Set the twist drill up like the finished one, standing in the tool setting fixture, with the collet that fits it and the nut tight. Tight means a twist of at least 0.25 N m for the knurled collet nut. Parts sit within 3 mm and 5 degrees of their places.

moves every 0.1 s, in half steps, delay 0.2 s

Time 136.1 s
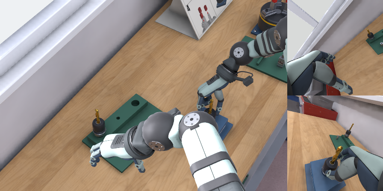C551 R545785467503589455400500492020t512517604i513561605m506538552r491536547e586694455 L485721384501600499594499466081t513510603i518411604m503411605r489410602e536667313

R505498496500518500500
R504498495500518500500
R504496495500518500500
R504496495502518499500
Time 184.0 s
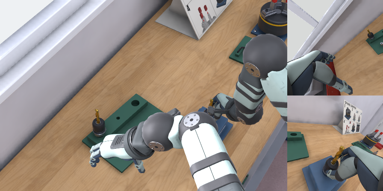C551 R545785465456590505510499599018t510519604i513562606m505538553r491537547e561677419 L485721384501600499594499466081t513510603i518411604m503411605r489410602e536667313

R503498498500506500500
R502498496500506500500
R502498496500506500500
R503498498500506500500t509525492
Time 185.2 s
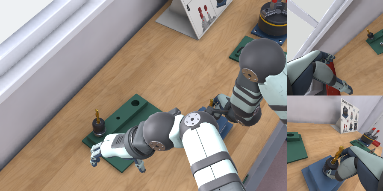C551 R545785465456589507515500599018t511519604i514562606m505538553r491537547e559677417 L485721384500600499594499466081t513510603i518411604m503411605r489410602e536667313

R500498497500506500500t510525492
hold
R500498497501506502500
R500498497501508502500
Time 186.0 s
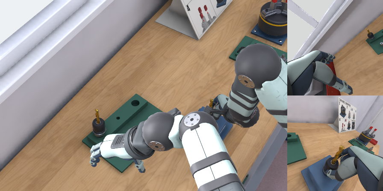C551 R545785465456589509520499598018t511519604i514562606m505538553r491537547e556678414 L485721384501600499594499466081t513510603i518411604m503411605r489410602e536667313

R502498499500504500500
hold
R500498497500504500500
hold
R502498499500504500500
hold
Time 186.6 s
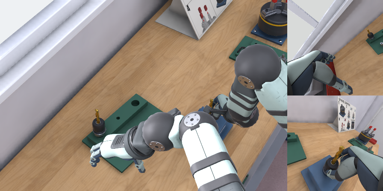C551 R545785465456589510521500598018t511519604i514562606m505538553r491537547e556678414 L485721384500600499594499466081t513510603i518411604m503411605r489410602e536667313

R500498497501506502500
R500498497500500500500t513525491i502474491
hold
hold
hold
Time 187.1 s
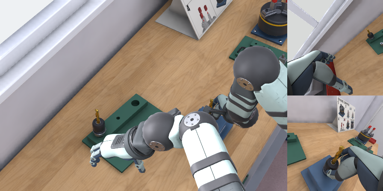C551 R545785465456589510521500598018t511519604i514562606m505538553r491537547e556678413 L485721384501600499594499466081t513510603i518411604m503411605r489410602e536667313

hold
Rt509517496i501483496
Rt502504500i500496500
Rt500499500i500501500
hold
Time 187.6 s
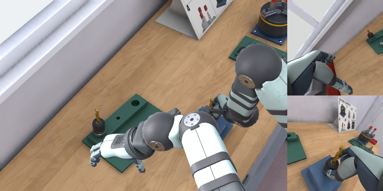C551 R545785465456589509521500598019t511519604i513563606m505538553r491537547e556678414 L485721384501600499594499466081t513510603i518411604m503411605r489410602e536667313

Rt501499500
Rt501499500i500500499
Rt501496500i500503500
R503498498t501492500i499506500m500499503r500499503
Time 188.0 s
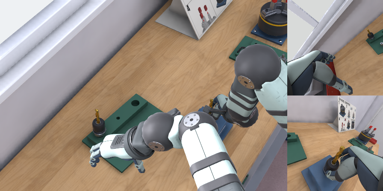C551 R545785465456589509521500598022t510517604i513565606m505538553r491537547e556678413 L485721384501600499594499466081t513510603i518411604m503411605r489410602e536667313

Rt501493500i499506500m500499506r500498505
Ri499502499m500499506r500498506
Rm500500505r500499505
Ri500499500m500500504
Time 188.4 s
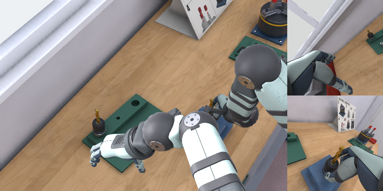C551 R545785465456589510522500598030t512510604i513570606m505537556r491535550e556678413 L485721384500600499594499466081t513510603i518411604m503411605r489410602e536667313

Rt501500500
Rr500500501
hold
R502496499
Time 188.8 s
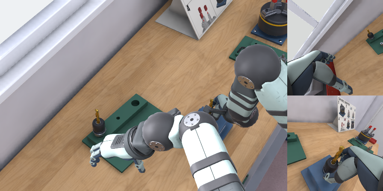C551 R545785465456589510522500598032t513509604i512570605m505536562r491534555e556678413 L485721384501600499594499466081t513510603i518411604m503411605r489410602e536667313

R502492499
R503488498
R505482496500500497500
R502476496499500496500
R500474497499500496500
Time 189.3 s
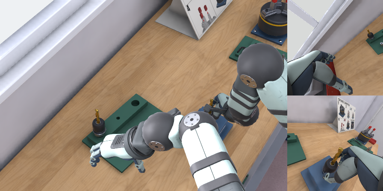C551 R545784465457590510522500598032t513509604i512570605m505536562r491534555e557677413 L485721384501600499594499466081t513510603i518411604m503411605r489410602e536667313

R502472499499500496500
R502472499499500496500
R502472499500500493500
R501474502500500493500
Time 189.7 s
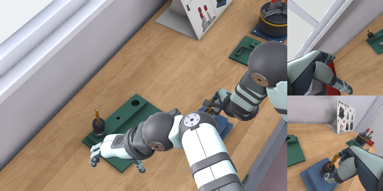C551 R546778465460591509522500598032t513509604i512570605m505536562r491534555e562672410 L485721384501600499594499466081t513510603i518411604m503411605r489410602e536667313

R498476501498500494500
R500482500499500496500
R500488500500500497500
R500494500500500497500
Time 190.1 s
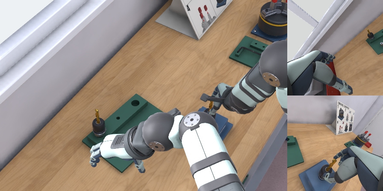C551 R545774465464593508522500598032t513509604i512570605m505536562r491534555e566668406 L485721384501600499594499466081t513510603i518411604m503411605r489410602e536667313

hold
hold
Rt500501500i500499500
Rt500505500i500496500
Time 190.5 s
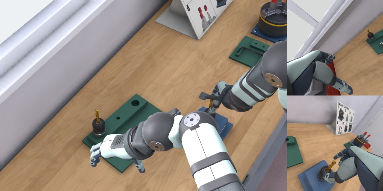C551 R545773466465593508522500598032t513509604i512570605m505536562r491534555e567668405 L485721384501600499594499466081t513510603i518411604m503411605r489410602e536667313

Ri500495500
Rt500505500i500495500
Rt500504500i500495500
Rt500504500i500495500
Rt500503500i500495500
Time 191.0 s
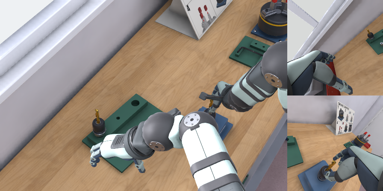C551 R545773466465593508522500598024t513514604i512565605m505536562r491534555e567668405 L485721384501600499594499466081t513510603i518411604m503411605r489410602e536667313

Rt500504500i500495500
Ri500495500
Rt500504500i500495500
Rt500504500i500495500
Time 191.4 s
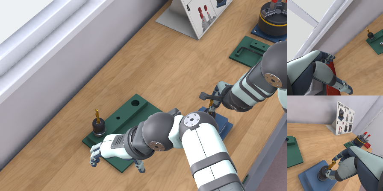C551 R545773466465593508522500598017t513518604i513559605m505536562r491534555e567668405 L485721384501600499594499466081t513510603i518411604m503411605r489410602e536667313

Ri500494500
Rt500504500i501494500
Rt500504500i501494500
Rt500504500i501494500
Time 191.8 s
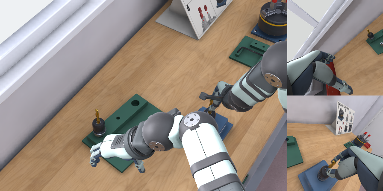C551 R545773466465593508522500598010t513522604i513552606m505536562r491534555e567668405 L485721384501600499594499466081t513510603i518411604m503411605r489410602e536667313

Rt499504500i500494500
Rt499504500i500494499
Rt500502500i500498499
Rt501504499i501494498
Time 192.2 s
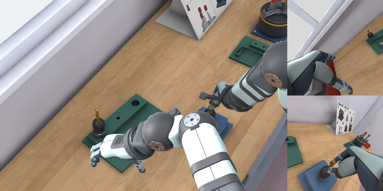C551 R545773466465593508522499598003t513526604i513547606m505536562r491534555e567668405 L485721384501600499594499466081t513510603i518411604m503411605r489410602e536667313

R502498496t501508497i502490496m500500498r500500498
Rt501508497m500500497
Rt501508498i502489497r500500498
Ri501490497m500500497r500500498
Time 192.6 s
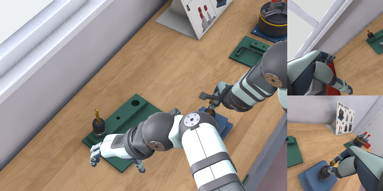C551 R545773466465593508522500598001t513527604i514545606m505536561r491534554e567668405 L485721384501600499594499466081t513510603i518411604m503411605r489410602e536667313

Rr500500498
Rm500500497r500500498
R500498497
Ri501493497m500500497r500500498
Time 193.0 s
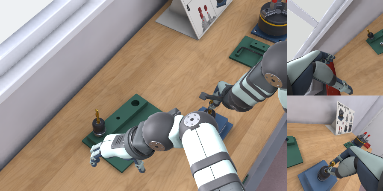C551 R545773466465593508522499598001t513526605i514544605m505536558r491534552e567668405 L485721384500600499594499466081t513510603i518411604m503411605r489410602e536667313

hold
hold
Rt501510497m500501498r500501498
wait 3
Rr500501499
R502496496
hold
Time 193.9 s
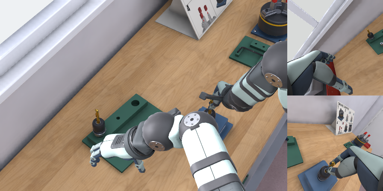C551 R545773466465593508522500598002t513526605i514543605m505537553r491536547e567668405 L485721384501600499594499466081t513510603i518411604m503411605r489410602e536667313

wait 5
R503496498
R502494499
hold
hold
hold
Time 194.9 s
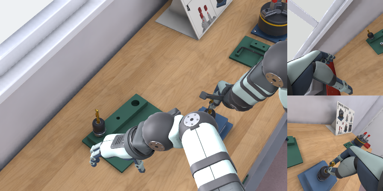C551 R545772466465593508522500598002t513526605i514543605m505537553r491536547e567667405 L485721384501600499594499466081t513510603i518411604m503411605r489410602e536667313

hold
Rt502510497i501494498
hold
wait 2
R502498496
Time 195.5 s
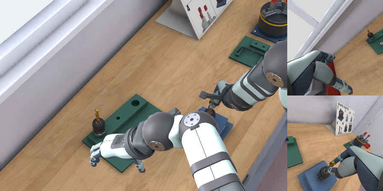C551 R545772466465593508522500598002t513526605i514543605m505537553r491536547e567667405 L485721384501600499594499466081t513510603i518411604m503411605r489410602e536667313

hold
hold
R502500496
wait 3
R500500497
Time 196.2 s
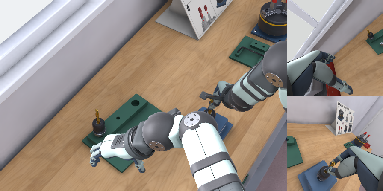C551 R546772466465593508522499598002t513526605i514543605m505537553r491536547e567668405 L485721384500600499594499466081t513510603i518411604m503411605r489410602e536667313

R500502497
hold
hold
R500500497
R500502497
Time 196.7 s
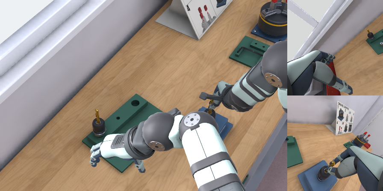C551 R546773466465593508522499598002t513526604i514544606m505537553r491536547e567668405 L485721384501600499594499466081t513510603i518411604m503411605r489410602e536667313

hold
R500502497
hold
hold
R502504496
hold
R502498499
R500498497
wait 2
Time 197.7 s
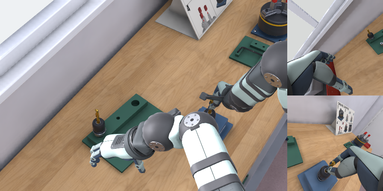C551 R546773466465593508522499598002t514526604i514544606m505537553r491536547e567668406 L485721384501600499594499466081t513510603i518411604m503411605r489410602e536667313

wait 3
Rt501505499i501497499
Rt500499500i500501500
hold
Rt500499500
Ri499502501
Rt500499500i499503501
Rt500495500i499507500m500500501r500500501
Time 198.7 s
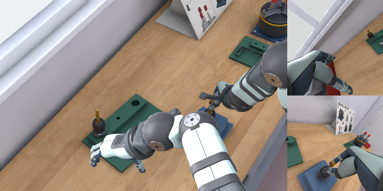C551 R545773466465593508522500598004t513524605i514544606m505537553r491536547e567668405 L485721384500600499594499466081t513510603i518411604m503411605r489410602e536667313

Rt500492500i499514498m500499505r500499504
Rt500490500i499515499m500498506r500499504
Rt500489500i500514498m500499505r500499505
Rt500489500i500512500m500501503r500499504
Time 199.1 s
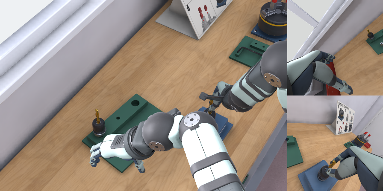C551 R545773466465593508522500598011t513520605i513551607m505537554r491536548e567668406 L485721384501600499594499466081t513510603i518411604m503411605r489410602e536667313

Rt499490500i500509500m500501504r500499504
Rt500495500
Rt500499500
Rt500501500
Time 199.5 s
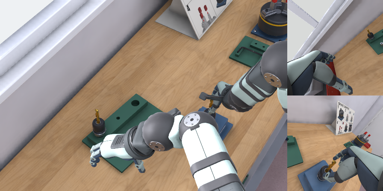C551 R545773466465593508522500598032t513507605i513567606m505537560r491534554e567668406 L485721384500600499594499466081t513510603i518411604m503411605r489410602e536667313

Rt500502500
Rt500503500
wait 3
R502494496t500497500i500503500
R505488496t500494500i500507500
R505482496500498500500t500491500i500509500
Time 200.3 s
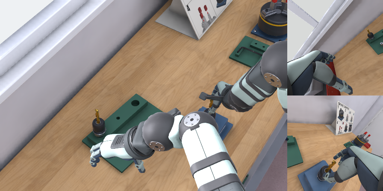C551 R545773466465593508522500598032t513509605i513570605m505537562r491534555e567668405 L485721384501600499594499466081t513510603i518411604m503411605r489410602e536667313

R505478496500496497500t500489500i500510500
R505474496499496496500t500489499i500510499
R506472495501494494500t500490498i501509498
R505468494501490492500
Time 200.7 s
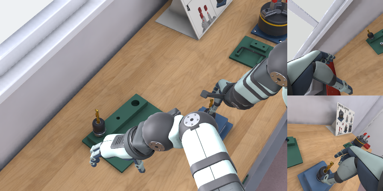C551 R546770466466594508520499598046t513499605i512580606m505537562r491534555e570666404 L485721384501600499594499466081t513510603i518411604m503411605r489410602e536667313

R503468490499488488500i500503499
R502468486498484487500
R501468484498482484500
R500468483501484484500
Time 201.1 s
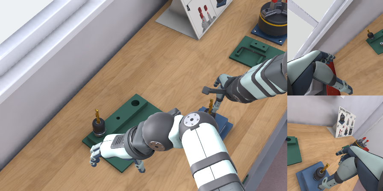C551 R547764465472596505514499599060t513490603i513588604m505537562r491534555e576662400 L485721384501600499594499466081t513510603i518411604m503411605r489410602e536667313

R498468481499486486500
R498472481499486488500
R496474481499486488500
R496478481500488490500e500500467
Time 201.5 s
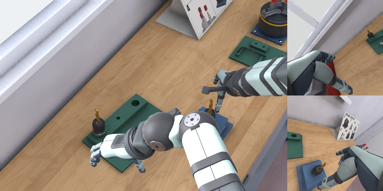C551 R547758461482598502502498600061t513490603i513589604m505537562r491534555e581660394 L485721384501600499594499466081t513510603i518411604m503411605r489410602e536667313

R495482484500492493500e490506463
R496486485500494493500
R499490488499494496500e490506477
hold
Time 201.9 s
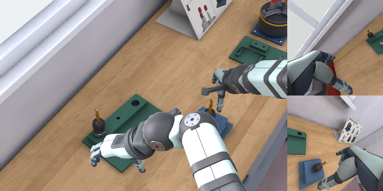C551 R546753458489599500493499600061t513490603i513589604m505537562r491534555e582660387 L485721384500600499594499466081t513510603i518411604m503411605r489410602e536667313

R503498498
hold
hold
hold
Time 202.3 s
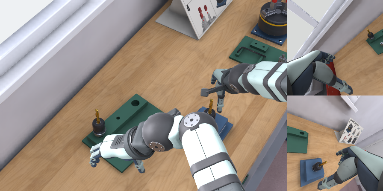C551 R546752457491600499491500600061t513490603i513589604m505537562r491534555e581661384 L485721384501600499594499466081t513510603i518411604m503411605r489410602e536667313

R500498497502500499500
hold
hold
hold
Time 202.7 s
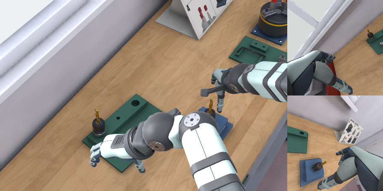C551 R546752457491600500491499600061t513490603i513589604m505537562r491534555e581661384 L485721384501600499594499466081t513510603i518411604m503411605r489410602e536667313

hold
hold
hold
hold
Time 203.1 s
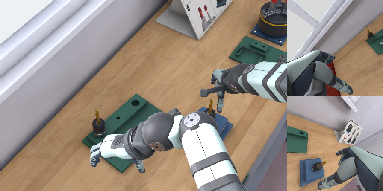C551 R546752457491600500491499600061t513490603i513589604m505537562r491534555e581661383 L485721384501600499594499466081t513510603i518411604m503411605r489410602e536667313

hold
hold
hold
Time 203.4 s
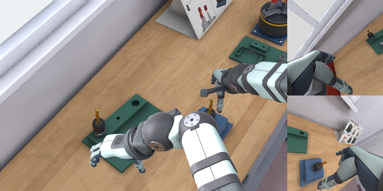C551 R546752457492600500491499600061t513490603i513589604m505537562r491534555e581661383 L485721384501600499594499466081t513510603i518411604m503411605r489410602e536667313

hold
hold
hold
hold
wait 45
done
